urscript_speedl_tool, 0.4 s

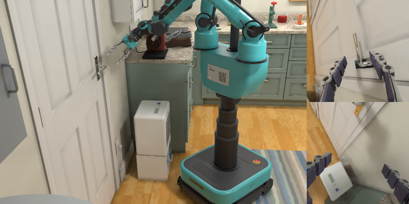R -70 507 2098, -65 72 -24, -61 -30 74, 116. L -260 565 1830, -73 59 -36, -65 -75 10, 59. Camera 1641, -2 43 90, 100 5 0

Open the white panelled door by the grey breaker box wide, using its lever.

speedl(in_tool([0.000, 0.000, 0.000, 0.00, 0.00, 0.00]), a=5) # right
rq_move(0) # right
speedl(in_tool([0.006, -0.001, 0.051, 0.00, 0.00, 0.00]), a=5) # left
rq_move(126) # left
